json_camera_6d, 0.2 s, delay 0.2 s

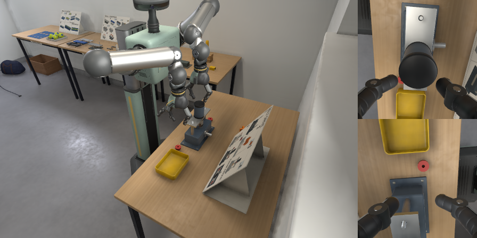R 2 6 1023, 3 79 61, -86 -29 42, 42, tips 0 -31 144, 23 102 129, 0 29 146, -23 102 129. L 102 -107 1078, 3 80 60, 86 29 -42, 45, tips 0 31 145, 23 -102 130, 0 -31 147, -23 -102 130. Base. Camera 1625, -3 -80 -60
{"right": {"position": [0.002, 0.006, 1.023], "rotation": [-0.511, 0.535, -0.673, -0.859, -0.289, 0.423], "gripper": 0.042, "thumb": [0.000, -0.031, 0.144], "index": [0.023, 0.102, 0.129], "middle": [0.000, 0.029, 0.146], "ring": [-0.023, 0.102, 0.129]}, "left": {"position": [0.102, -0.107, 1.078], "rotation": [0.511, -0.529, 0.678, 0.859, 0.290, -0.422], "gripper": 0.045, "thumb": [0.000, 0.031, 0.145], "index": [0.023, -0.102, 0.130], "middle": [0.000, -0.031, 0.147], "ring": [-0.023, -0.102, 0.130]}, "base": [0.000, 0.000, 0.000]}

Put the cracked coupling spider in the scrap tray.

{"right": {"position": [0.002, 0.006, 1.023], "rotation": [-0.512, 0.536, -0.672, -0.858, -0.289, 0.424], "gripper": 0.042, "thumb": [0.000, -0.031, 0.144], "index": [0.023, 0.101, 0.130], "middle": [0.000, 0.029, 0.146], "ring": [-0.023, 0.102, 0.129]}, "left": {"position": [0.102, -0.107, 1.079], "rotation": [0.511, -0.529, 0.677, 0.859, 0.290, -0.421], "gripper": 0.126, "thumb": [0.000, 0.076, 0.144], "index": [0.023, -0.075, 0.146], "middle": [0.000, -0.070, 0.147], "ring": [-0.023, -0.075, 0.146]}, "base": [0.000, 0.000, 0.000]}
